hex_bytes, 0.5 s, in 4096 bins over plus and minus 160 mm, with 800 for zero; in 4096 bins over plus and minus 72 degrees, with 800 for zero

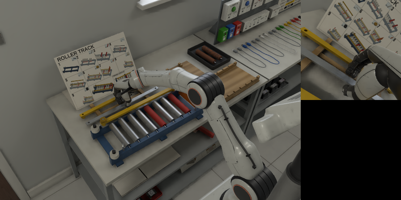R -143 1074 1074, 0 100 0, -61 0 80, 32, tips 21 40 177, 33 93 178, 9 93 178, -14 57 94, -30 55 84. Base. Camera 1106, 0 70 72, 100 0 0

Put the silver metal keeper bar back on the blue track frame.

8087F9819800800800E258028667EF8017C27F48007CE7F48017FF7F1800800800800800800
